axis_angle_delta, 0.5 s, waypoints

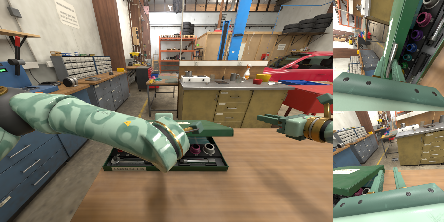R 596 -389 217, 93 26 -25, 27 -96 -1, 28. L 546 6 196, 88 0 -48, -48 0 -88, 21. Base. Head 0 26. Camera 213 0 432, 90 0 -43, 0 -100 0

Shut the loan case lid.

right position: 0.0 0.0 0.0
left position: -2.5 0.0 -6.1; rotation: -0.02 -1.00 -0.01 1.6; gripper: 2.0
head: 0.0 0.1
